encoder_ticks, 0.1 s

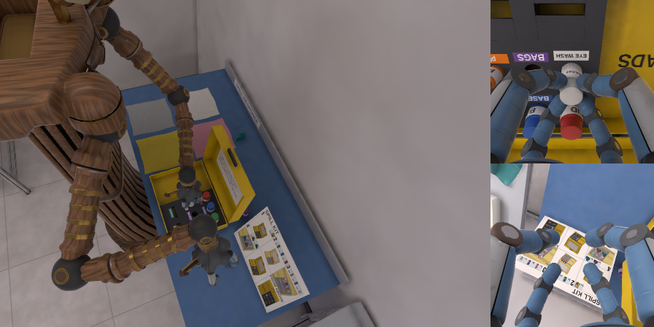R joints -62 -62 96 130 56 -105 -72, 359 -671 1289, 13 -22 -97, 28 94 -18, 52, tips 0 -36 179, 35 0 178, 0 36 179, -36 0 179. L joints -6 35 -92 87 35 -86 61, 311 -241 918, 0 0 -100, -82 58 0, 23, tips 0 21 178, 23 0 178, 0 -22 178, -20 0 179. Torso joints 654. Base. Camera 289 -859 2392, 21 46 -86, 97 -24 11
1343,1343,3135,3527,2689,851,1224,52,0,-36,179,35,0,178,0,36,179,-36,0,179,1976,2443,1002,3034,2442,1068,2739,23,0,21,178,23,0,178,0,-22,178,-20,0,179,654,0,0,2048

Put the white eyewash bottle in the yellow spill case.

1343,1343,3135,3527,2689,851,1224,52,0,-36,179,36,0,178,0,35,179,-36,0,179,1972,2440,1003,3022,2439,1078,2736,8,0,8,171,2,-1,167,-1,-1,167,2,-1,166,654,0,0,2048
